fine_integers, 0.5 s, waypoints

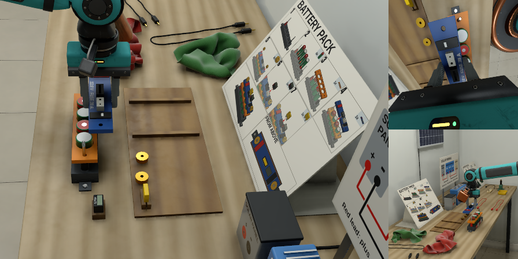R 624 10 131, 0 0 -100, -100 -4 0, 43. Camera 648 -741 719, 17 74 -65, 99 -13 11
62450,991,13095,-22603,21758,32,4311

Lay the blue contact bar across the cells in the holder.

59040,-247,11640,-22642,21799,72,3313
